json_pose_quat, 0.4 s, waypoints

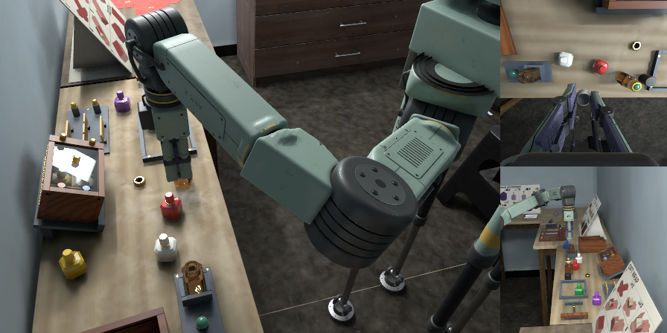R 629 -212 183, 0 0 -100, -29 -96 0, 23. Camera 804 322 699, -38 -62 -69, -85 52 0
{"arm": {"position": [0.629, -0.212, 0.183], "rotation": [0.000, 0.989, -0.148, 0.001], "gripper": 0.023}}

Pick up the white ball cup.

{"arm": {"position": [0.680, -0.067, 0.166], "rotation": [0.002, 0.989, -0.149, -0.001], "gripper": 0.014}}
